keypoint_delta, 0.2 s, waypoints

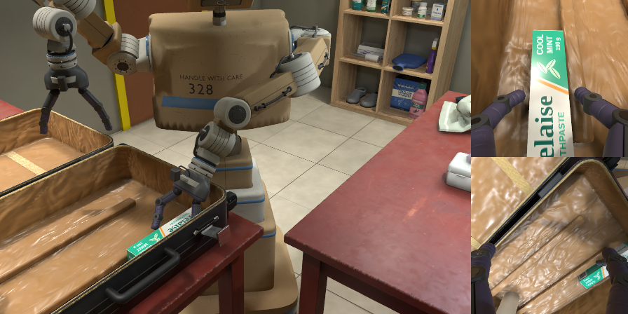R -379 452 959, 0 100 0, 100 0 9, 126, tips 0 -74 146, 0 74 147. L -161 648 812, -47 74 -48, -77 -8 63, 60, tips 0 39 146, 0 -38 146. Camera 689, -1 49 87, 100 1 0

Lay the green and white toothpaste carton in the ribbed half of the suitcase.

R501500500499499500499500500i500500500 L500467501503500498496500504t500501500i500500500
